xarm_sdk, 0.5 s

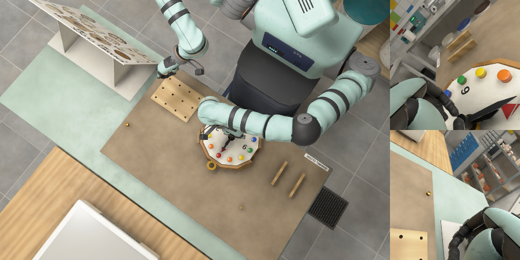R 403 -299 143, 0 0 -100, 76 -65 0, 0, tips 12 34 90, 17 41 91, 5 38 53. L 430 3 69, 0 0 -100, 33 -94 0, 0, tips 14 -31 91, 15 -49 92, 5 -37 62. Base. Camera 753 43 1289, -21 -13 -97, -57 82 1
right.set_servo_cartesian([403.3, -299.0, 143.1, 179.9, 0.2, 49.4])
right.set_gripper_position(0)
right.move_thumb(12.4, 34.1, 89.7)
right.move_index(16.6, 41.3, 90.8)
right.move_middle(5.1, 37.5, 52.9)
left.set_servo_cartesian([430.4, 3.1, 69.5, -179.9, 0.0, 19.3])
left.set_gripper_position(0)
left.move_thumb(14.4, -30.5, 90.7)
left.move_index(15.1, -49.0, 92.0)
left.move_middle(5.1, -36.5, 62.4)
base.move(0.0, 0.0, 0.0)

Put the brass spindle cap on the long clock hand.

right.set_servo_cartesian([455.1, -311.6, 117.3, 180.3, 0.2, 32.3])
right.set_gripper_position(154)
right.move_thumb(14.2, 20.7, 90.9)
right.move_index(13.9, 58.4, 91.0)
right.move_middle(5.1, 36.7, 62.4)
left.set_servo_cartesian([428.3, 80.6, 100.3, -180.0, -0.1, -2.0])
left.set_gripper_position(170)
left.move_thumb(14.0, -19.0, 91.3)
left.move_index(13.3, -59.8, 91.6)
left.move_middle(4.7, -36.6, 62.0)
